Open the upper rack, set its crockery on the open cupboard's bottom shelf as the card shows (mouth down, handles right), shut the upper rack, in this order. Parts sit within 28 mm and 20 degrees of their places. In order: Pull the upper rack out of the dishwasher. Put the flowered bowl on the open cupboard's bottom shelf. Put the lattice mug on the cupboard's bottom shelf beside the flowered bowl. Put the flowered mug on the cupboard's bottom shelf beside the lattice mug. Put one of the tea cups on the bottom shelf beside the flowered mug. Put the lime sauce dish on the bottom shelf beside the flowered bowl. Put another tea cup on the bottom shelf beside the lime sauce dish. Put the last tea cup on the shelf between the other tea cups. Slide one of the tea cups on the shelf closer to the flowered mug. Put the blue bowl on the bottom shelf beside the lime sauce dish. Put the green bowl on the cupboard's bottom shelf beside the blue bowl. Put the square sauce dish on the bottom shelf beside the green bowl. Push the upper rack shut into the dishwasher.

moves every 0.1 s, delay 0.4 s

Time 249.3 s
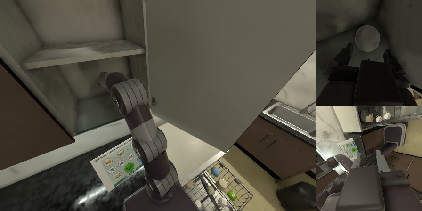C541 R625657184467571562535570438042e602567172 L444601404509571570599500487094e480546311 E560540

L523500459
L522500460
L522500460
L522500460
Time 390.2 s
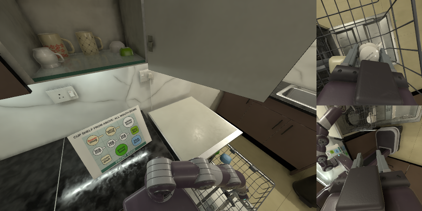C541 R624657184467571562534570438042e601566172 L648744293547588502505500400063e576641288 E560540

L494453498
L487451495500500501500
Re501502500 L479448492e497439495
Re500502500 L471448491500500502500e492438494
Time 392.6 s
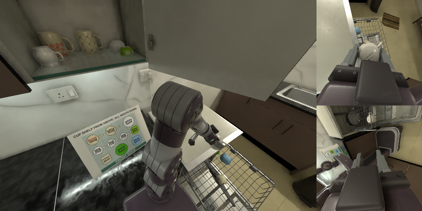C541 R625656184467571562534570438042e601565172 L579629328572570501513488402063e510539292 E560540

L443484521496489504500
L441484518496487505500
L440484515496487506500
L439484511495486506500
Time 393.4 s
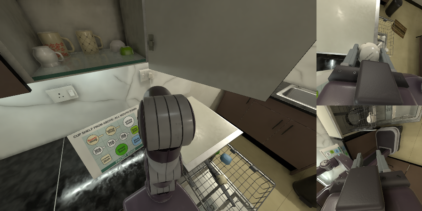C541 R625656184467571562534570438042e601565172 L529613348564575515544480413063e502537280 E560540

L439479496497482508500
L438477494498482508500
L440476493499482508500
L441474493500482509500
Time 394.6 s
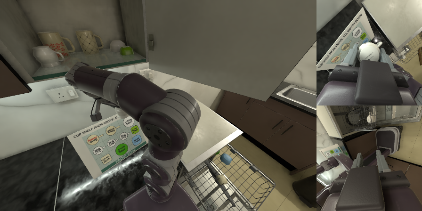C541 R625656184467571562534570438042e602565172 L458585343518588544593499465063e505537281 E560540

hold
R499498500e501497499 L499498501e500495500
R500495501e501494499 L500495501e500492500
R500491501e501490500 L500491500e501489500
R500486500e500486500 L499486500e500486500
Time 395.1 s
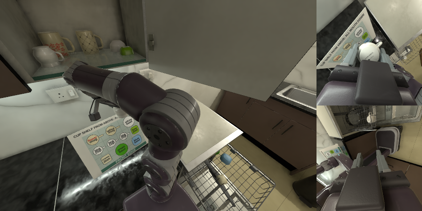C541 R625656184467571562534570438042e601565172 L457585343517588544594500465063e505537281 E560540

R500481500e500482500 L499481501e500482500
R499477500e499479501 L499478501e500480500
R499473501e498476501 L500474500e500479500
R500474501e499477501 L500475500e500479500
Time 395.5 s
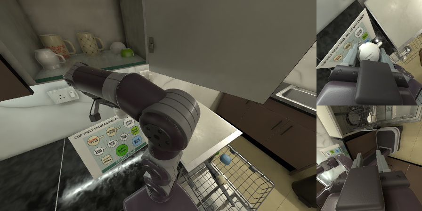C541 R625656184467571562534570438042e602566172 L457585343517588544594500465063e505537281 E560540

R500479500e500480500 L499479501e500479500
R500480500e501480499 L499480501e500479500
R500479500e500479500 L500479501e501479500
R500479501e500479500 L500479501e501480500
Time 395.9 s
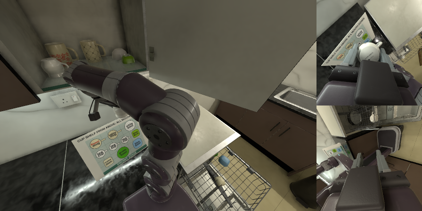C541 R625655184467571562534570438042e601565172 L457584342516588544594500465063e505537281 E560540

R499478501e500479500 L500478500e500480500
R499480501e500480500 L500480500e500480500
R500479500e500480500 L499479501e500480500
R500480500e500481500 L499480501e500480500
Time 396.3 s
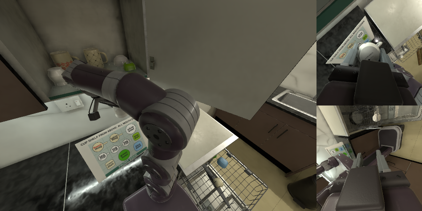C541 R625655184467571562534570438042e601565172 L457584343517588544594500465063e505537281 E560540

R500479500e500480500 L500480501e500480500
R500481501e501481500 L500481501e501480500
R500481501e501481500 L499480500e500480500
R499480500e500480500 L499480500e500480500
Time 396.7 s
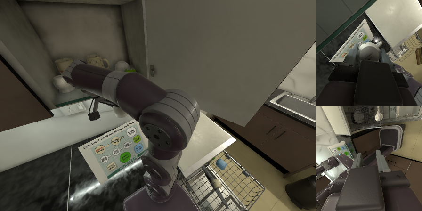C541 R625655184467571562534570438042e601565172 L457584343517588544594500465063e505537281 E560540

R499478500e499479500 L500479501e500480500
R500479501e500480500 L500480501e501480500
R500481501e501481500 L499481500e501480500
R500480500e500480500 L500480500e500480500
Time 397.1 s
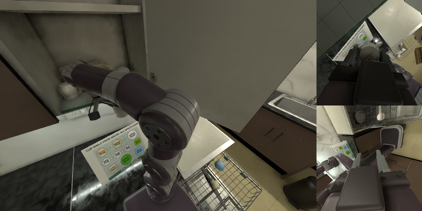C541 R625655184467571562534570438042e601565172 L457584343517588544594500465063e505537281 E560540

R500479500e500480500 L500479501e500480500
R499480501e500480500 L500480501e500480500
R499484501e502482499 L499484501e500480500
R500489500e502487499 L499489501e501483500
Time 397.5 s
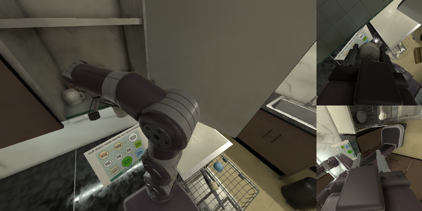C541 R625655184467571562534570438042e601565172 L457584343517588544594500465063e505537281 E560540

R500494500e501494500 L500495500
L500498500
hold
hold
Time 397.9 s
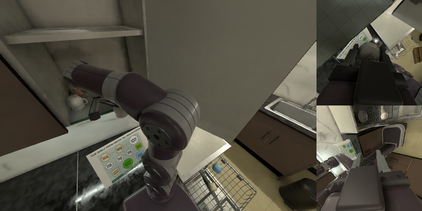C541 R625656184467571562534570438042e602565172 L457585343516588544594500465063e505537281 E560540

hold
L502500508
L504501516500501500500
L499501525
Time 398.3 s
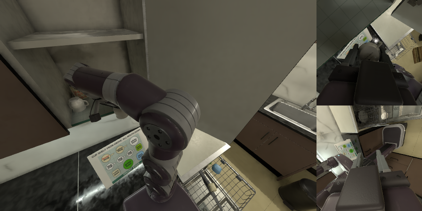C541 R625657184467571562534570438042e602566172 L457586343517588544594500465063e505537281 E560540

L490500532
L483500537501500500500
L479500539
L478500538
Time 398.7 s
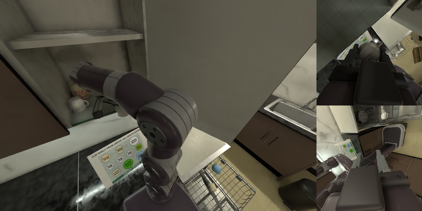C541 R625657184467571562534570438042e602566172 L458586347517589543594500465063e504537282 E560540

L478499538
L479499538
L480500536
L482500533
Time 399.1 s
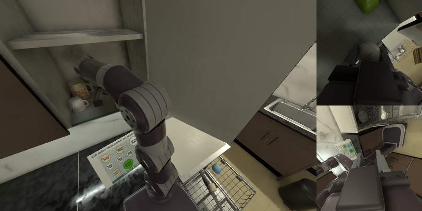C541 R625657184467571562534570438042e602566172 L451586363517589543593499464063e493538291 E560540

L484500529
L486501524
L488501520
L490501517
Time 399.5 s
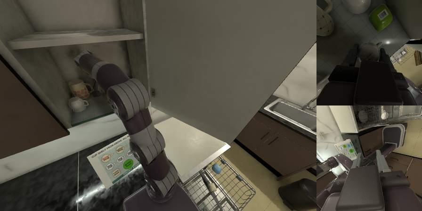C541 R625657184467571562534570438042e602566172 L442586379517589543593499464063e481543304 E560540

L493503514
L495504509
L497504504
L499502501
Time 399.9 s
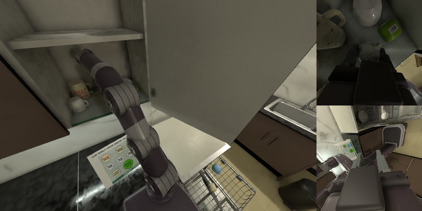C541 R625657184467571562534570438042e602566171 L436587389517588543593499464063e472550314 E560540

hold
hold
hold
hold
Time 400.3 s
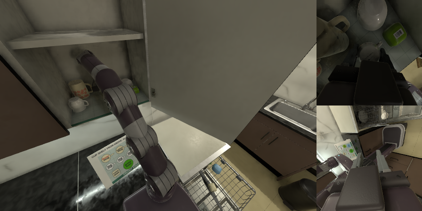C541 R625656184467571562535570438042e602566171 L434589393517588544593500464063e469554318 E560540

L502499499
hold
hold
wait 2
L500500499
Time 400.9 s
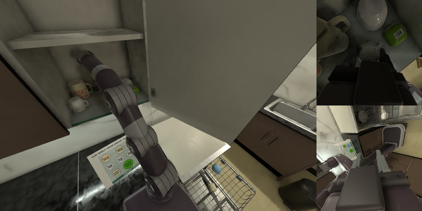C541 R625656184467571562535570438042e602566171 L434589393517588544593500464063e470553318 E560540

L500503499500500501500
L500504499
L501504499
L500504499
L500499500
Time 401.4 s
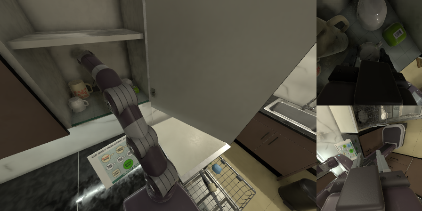C541 R625657184467571562535570438042e602566172 L435589393517588544593500464063e470553318 E560540

L500499500
hold
hold
hold
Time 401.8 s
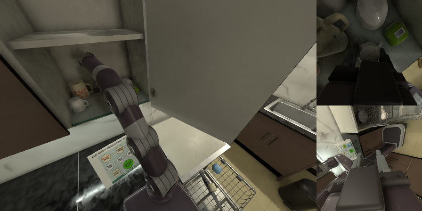C541 R625657184467571562534570438042e602566172 L435591393516588544593501464063e470553318 E560540

hold
L500499499500500500516
hold
L500500500
hold
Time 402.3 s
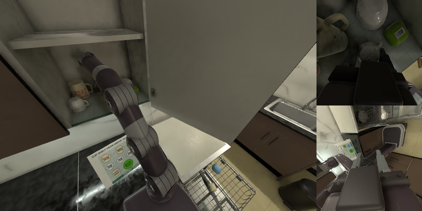C541 R625656184467571562535570438042e602566172 L435591393516588544593500464063e470553318 E560540

hold
L500498497
L498496492
L496495488
L494494484500500499500
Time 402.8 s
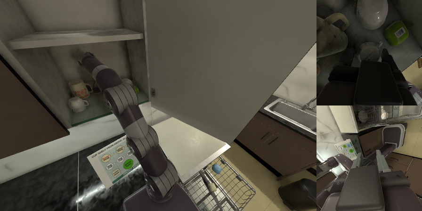C541 R625657184467571562534570438042e602566172 L434591393516588544593500464079e470553318 E560540

L494493482
L494493481
L498495478
L504496473
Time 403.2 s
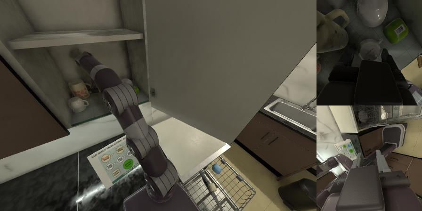C541 R625657184467571562534570438042e602566172 L433590390516588544593500464079e470552316 E560540

L512497468
L519497463
L522498461
L523499460
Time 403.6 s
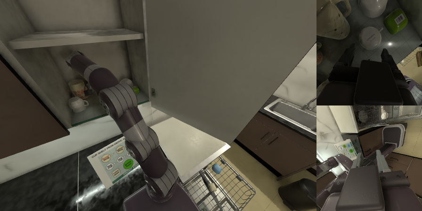C541 R625656184467571562535570438042e602566172 L431587381517588544593500464079e471549310 E560540

L523499460
L522500461
L522500461
L522499461
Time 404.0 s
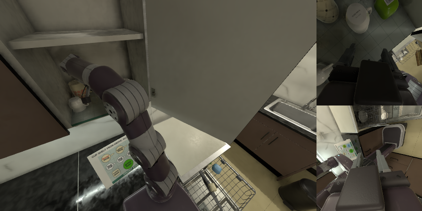C541 R625657184467571562535570438042e602566172 L438586365517588545594500465079e482541298 E560540

L520499464
L517500471
L511500482
L504500494
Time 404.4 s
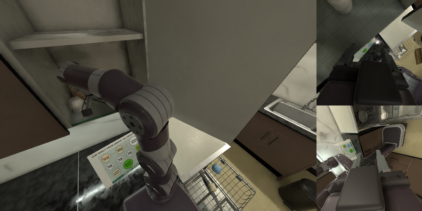C541 R625657184467571562535570438042e602566172 L448587348516588545594501465079e496537287 E560540

hold
hold
hold
hold
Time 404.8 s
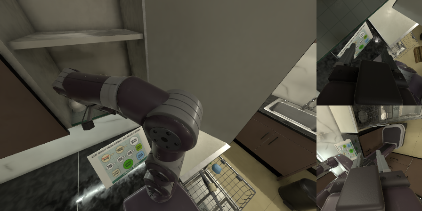C541 R625657184467571562534570438042e601566172 L455586335516588545594501465079e507537281 E560540

hold
L499500501
hold
hold
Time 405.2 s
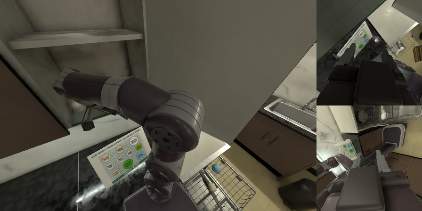C541 R625657184467571562534570438042e602566172 L456587335517588544593500464079e507537281 E560540

hold
B503500500
B508501500
B510502500
hold
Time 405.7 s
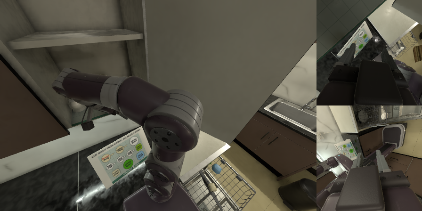C541 R625657184467571562534570438042e602566172 L455587335517588544593500464079e507537281 E560540

hold
hold
hold
hold
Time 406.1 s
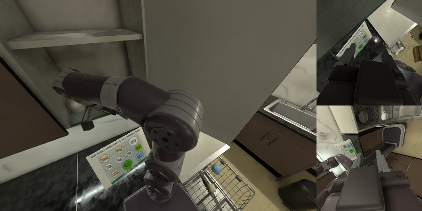C541 R625657185467571562535570438042e602566173 L455586335517588544593500464079e508537282 E560540

L500500501
hold
hold
hold
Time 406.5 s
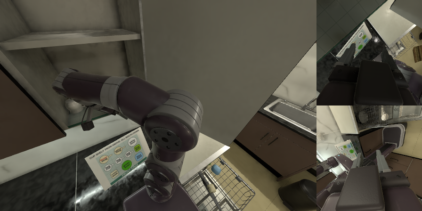C541 R625657184467571562534570438042e602566172 L455587335517588544593500464079e507537281 E560540

hold
hold
R499501500 L499502501
R500505501e500506500 L500506501e500506500
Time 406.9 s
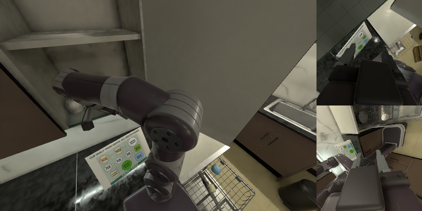C541 R625657184467571562534570438042e601566172 L455587335517588544593500464079e507537281 E560540

R500510501e500511500 L500510501e500511500
R500513501e499514500 L500513501e500515500
R500516501e500517500 L500517501e500518500
R500520501e500520500 L499520501e500520500
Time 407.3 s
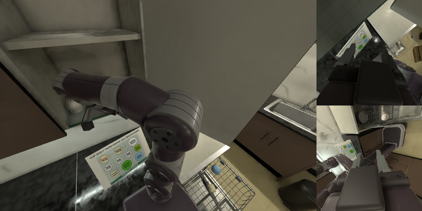C541 R625657184467571562534570438042e602566172 L455587335517588544593500464079e507537281 E560540

R499523501e501523499 L499524501e500520500
R499523500e501522499 L500524501e500520500
R500522500e501521499 L500522501e500520500
R500520501e500520500 L499520500e500520500
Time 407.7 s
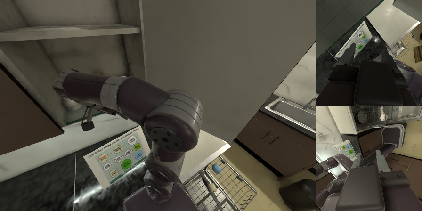C541 R625657184467571562534570438042e602566172 L455587335517588544593500464079e507537281 E560540

R500519501e500520500 L499519500e500520500
R500519501e500520500 L499520501e500520500
R499520501e500520500 L500521501e500520500
R499519500e500520500 L500520501e500520500
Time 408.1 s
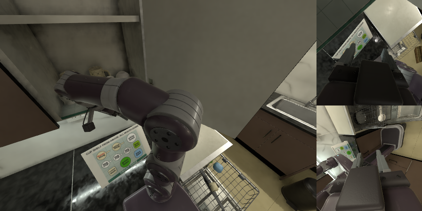C541 R625658184467571562534570438042e602567172 L455588335517588544593500464079e507537281 E560540

R500517500e499519500 L500518501e500520500
R500519501e500520500 L499520501e500520500
R500520501e500520500 L499520501e500520500
R500520500e500520500 L500520501e500520500
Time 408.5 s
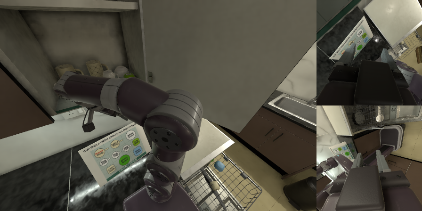C541 R625659184467571562534570438042e602567172 L455589335517588544593500464079e507537281 E560540

R499519500e500520500 L500520500e500520500
R499519501e500519500 L499519500e500520500
R500519501e500520500 L499519501e500520500
R500519501e500520500 L500520501e500520500
